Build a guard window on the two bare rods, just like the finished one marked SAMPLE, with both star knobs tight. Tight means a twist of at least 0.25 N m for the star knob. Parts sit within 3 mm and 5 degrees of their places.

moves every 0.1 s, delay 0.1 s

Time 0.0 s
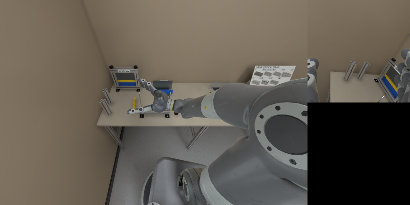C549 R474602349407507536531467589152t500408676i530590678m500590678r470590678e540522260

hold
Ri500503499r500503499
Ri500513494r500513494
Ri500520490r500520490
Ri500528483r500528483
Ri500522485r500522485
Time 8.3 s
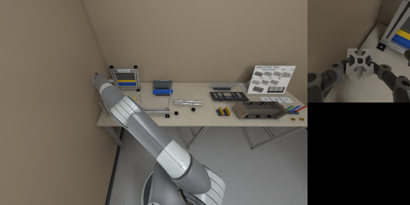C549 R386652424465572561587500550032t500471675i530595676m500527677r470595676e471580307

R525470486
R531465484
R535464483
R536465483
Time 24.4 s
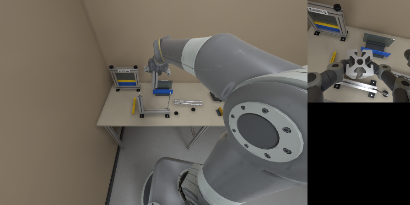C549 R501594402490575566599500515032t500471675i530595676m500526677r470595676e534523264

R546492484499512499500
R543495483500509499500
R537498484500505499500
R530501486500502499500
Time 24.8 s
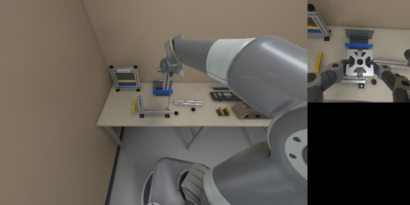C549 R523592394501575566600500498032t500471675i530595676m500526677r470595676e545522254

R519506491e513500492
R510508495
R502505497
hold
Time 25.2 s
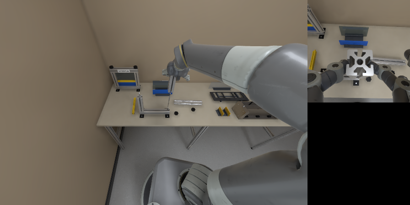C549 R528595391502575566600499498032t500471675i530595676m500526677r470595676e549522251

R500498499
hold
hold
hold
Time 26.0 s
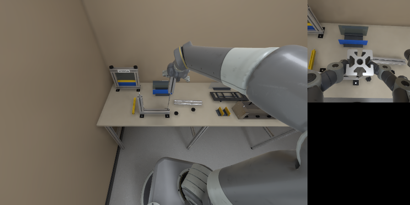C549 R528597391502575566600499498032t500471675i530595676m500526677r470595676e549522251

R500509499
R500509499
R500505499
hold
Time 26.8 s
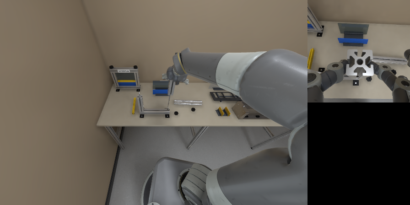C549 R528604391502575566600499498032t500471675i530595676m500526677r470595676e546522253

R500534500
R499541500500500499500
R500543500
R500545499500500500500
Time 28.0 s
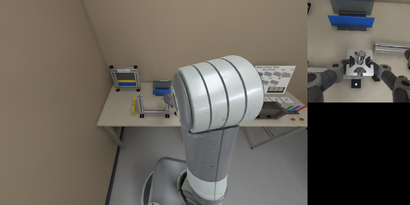C549 R528653391503575566600498497032t500471675i530595676m500526677r470595676e517528278

R501507500
R501504500i500499500m500461482
hold
hold
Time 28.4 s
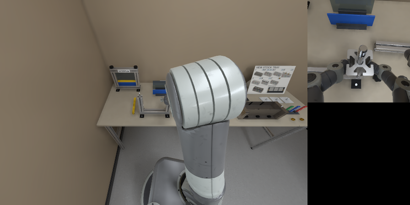C549 R529656391503575566600498497031t500471675i530595676m500526677r470595676e515530281

R501502500t500514496m500466486
Rt500502504i500499501m500493500r500499501
Rt500471509i500498501m500523507r500497501
Rt500445503i500497502m500552505r500496502
Rt500442497m500560499
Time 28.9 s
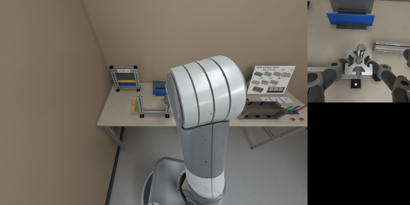C549 R529656391503575566600498497074t500449683i530593677m500546684r470592677e514530281

Ri500498501m500536496
Rm500521494
hold
Rt500496498
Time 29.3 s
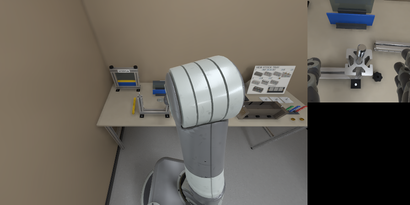C549 R529656391503575566600498497152t500410677i530591678m500586680r470591678e514530281

R500497500
R500491500
R499483501500498498500
R499476502499495495500
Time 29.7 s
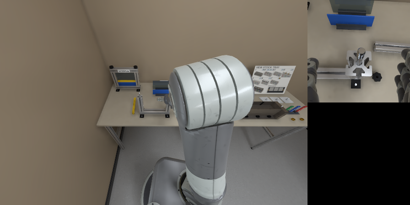C549 R528652391504575566600497498152t500408676i530591678m500590678r470591678e518528278

R498473503499492493500
R499474505499489491500
R499475505499487489500
R499475503500487489500
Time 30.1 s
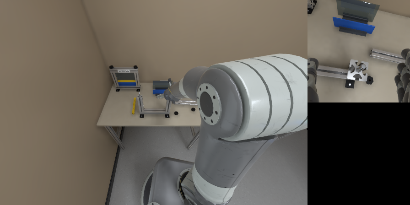C549 R528642393504575566598486511152t500408676i530591678m500590678r470591678e527525274

R499477501499489491500
R500482500496492494500
R501486501494493496500
R500485501493492496500
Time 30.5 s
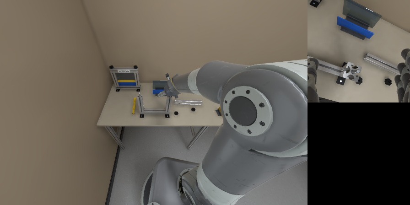C549 R528633394503577563593475527152t500408676i530591678m500590678r470591678e535524269

R500483500492490495500
R500481499490488495500
R500480499489488496500
R501480498490489496500
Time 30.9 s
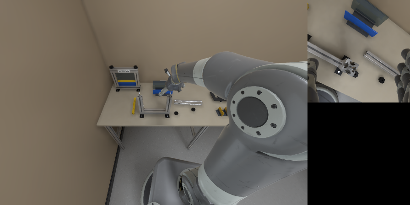C549 R528624393499586551584473547152t500408676i530591678m500590678r470591678e537523268

R502483497492491497500
R502488497494494499500
R502493498496497500500
R501497499
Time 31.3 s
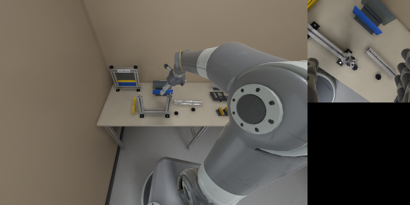C549 R528619392496590543579476557152t500408676i530591678m500590678r470591678e537524269

hold
hold
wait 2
B500500502
B500500509
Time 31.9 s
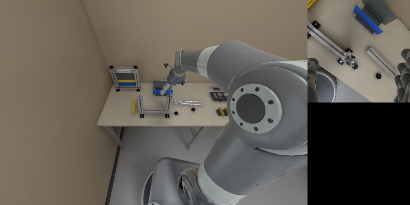C549 R529618392496591542579476557152t500408676i530591678m500590678r470591678e537524269

B500500523
R499500500 B500500537
R498500500 B500500550
B500500559
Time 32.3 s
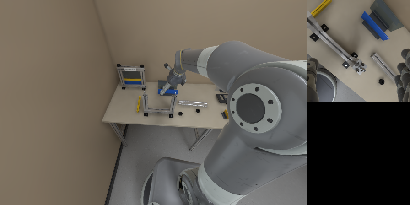C549 R528618392496591542579477557152t500408676i530591678m500590678r470591678e538524269

R499500499 B500500567
B500500571
R499499500 B500500573
B500500571
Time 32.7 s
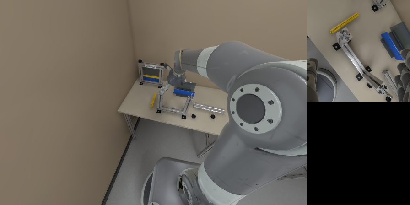C549 R528618392496591542579476557152t500408676i530591678m500590678r470591678e537524269

B500500567
B500500560
B500500550
R501500500 B500500538
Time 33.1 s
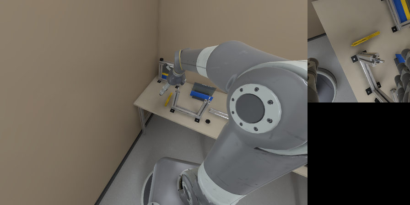C549 R528618392497591542579476557152t500408676i530591678m500590678r470591678e538524269

R502500500 B500500525
B500500511
R502500500 B507500502
B519500499
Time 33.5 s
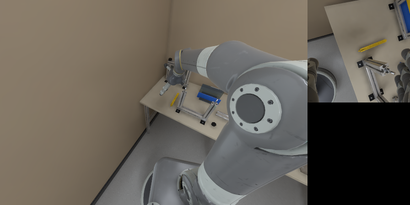C549 R528618392497590543579476557152t500408676i530591678m500590678r470591678e537524270

B533500499
B545500498
B554500499
B558500499
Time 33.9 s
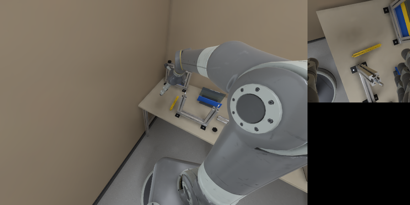C549 R529618392497590543579476557152t500408676i530591678m500590678r470591678e537524269

B558500499
B555500499
B547500500
B535500500
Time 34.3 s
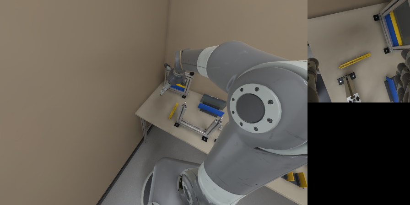C549 R528618391496591542579476557152t500408676i530591678m500590678r470591678e537524266

B521500500
hold
hold
B500500500
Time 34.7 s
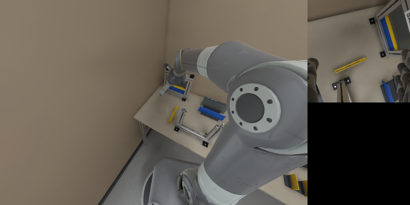C549 R528618392496591542579476557152t500408676i530591678m500590678r470591678e537524269

hold
hold
hold
hold
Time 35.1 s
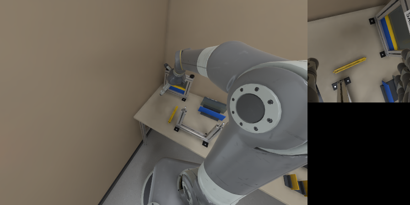C549 R528618392496591542579476557152t500408676i530591678m500590678r470591678e537524269

R501500500
R506501501
R513502501
R525507501500499500500
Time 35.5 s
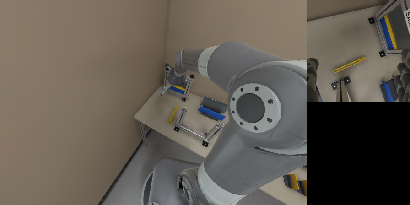C549 R531619392497591542579476557152t500408676i530591678m500590678r470591678e538524269

R536512501500498499500t500504500i500496500m500496500r500496500
R543515500500497498500t500505500i500495500m500495500r500495500
R546517498500496497500t500508500i500492500m500492500r500492500
R546519495501495495500t500511500i500489500m500489500r500489500
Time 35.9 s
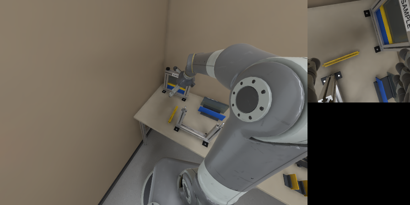C549 R549625392497591542575474561148t500413676i530585678m500584678r470585679e540524272

R546519494502495492500t500510500i500489500m500489500r500489500
R545519492503496490500t500509500i500489500m500489500r500490500
R544520491503497489500t500507499i500489499m500489499r500490499
R544520490502497488500t500506499i500489499m500489499r500490499
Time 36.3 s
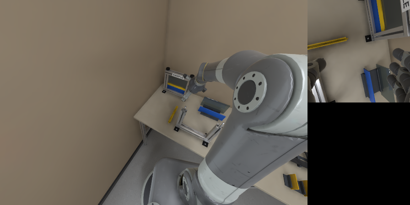C549 R567633389505589545568464564125t500423677i530572678m500572678r470573679e542524273

R544520490502497488500t500506500i500489500m500489500r500489500
R544521489502497488500t500507500i500487500m500487500r500488500
R544521488502497488500t500509500i500487500m500487500r500487500
R543521487502497488500t500510500i500488500m500488500r500488500
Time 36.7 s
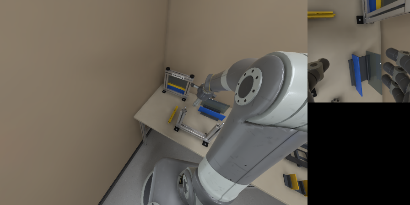C549 R586642384518586548556451567104t500430676i530558678m500557678r470559678e544525276

R542522486502497488500t500510500i500488500m500488500r500488500
R542523486502498488500t500510500i500488500m500488500r500488500
R542523487502499489500t500510500i500488500m500488500r500488500
R542524487502500490500t500511500i500488500m500488500r500488500
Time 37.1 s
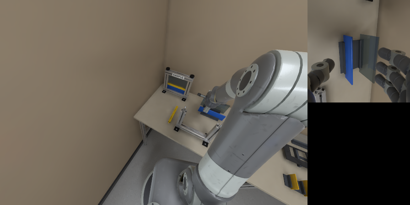C549 R608653378532580551543440567075t500442676i530541678m500541678r470542678e550528283

R541525487503501492500t500510500i500488500m500488500r500488500
R536525490502501494500t500511500i500488500m500489500r500488500
R530522494502501496500t500512500i500495500m500495500r500495500
R520517499t500512500i500496500m500496500r500495500
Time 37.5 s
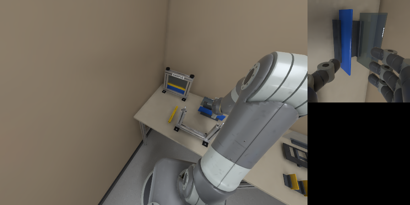C549 R622662374539575553538434565053t500453676i530529678m500529678r470530678e557531289

R512512502t500512500
R505505502t500513499
Rt500504499i500498500m500498500r500498500
Rt500512496i500493498m500493498r500493498
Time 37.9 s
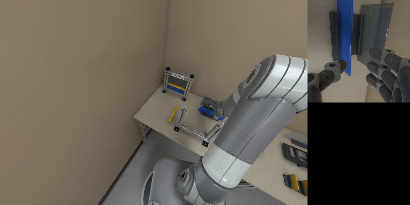C549 R627667374540574554537433565037t500466676i530527678m500527678r470527678e563534293

Rt500502500i500499500m500499500r500499500
R500501500t500510498i500496499m500496499r500496499
R501503502498500501500t500498501i500502501m500503501r500502501
R502505503496500503500t500500501i500503501m500503501r500503501
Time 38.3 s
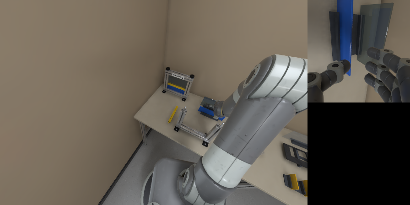C549 R627667374540575553538434565027t500473674i530523677m500523677r470523677e563534293

R503506506493500505500
R504508507490500508500t500499501
R504508509488500510500
R506507510487500510500
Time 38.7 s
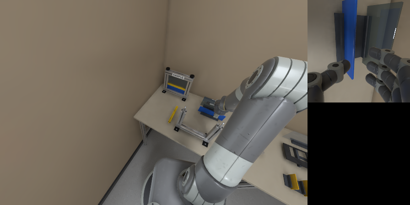C549 R628670377533584543543446572031t500471676i530526678m500526678r470526678e567536294

R506507510486500510500
R505508510486500511500
R505510510486500511500
R505511509486500511500
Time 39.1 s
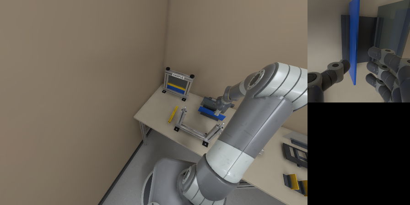C549 R631675381516596522551473582032t500471676i530526678m500526678r470527678e578545302

R503513507488500510500
R502515505490500508500t500504500i500496500m500496500r500495500
R501520502494500504500t500505500i500495500m500495500
R500523501498500501500i500495500m500495500r500494500
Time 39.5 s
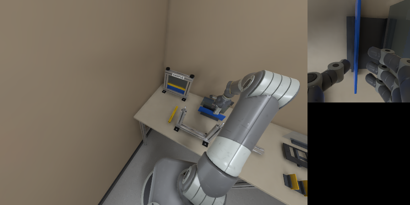C549 R632682383505600507553492585027t500473676i530524678m500524678r470524678e584556310

R500519500t500505500i500495500m500495500r500494500
R500513500t500505500i500495500m500495500r500494500
R500506499i500495500m500495500r500494500
Rt500505500i500495500m500495500r500494500
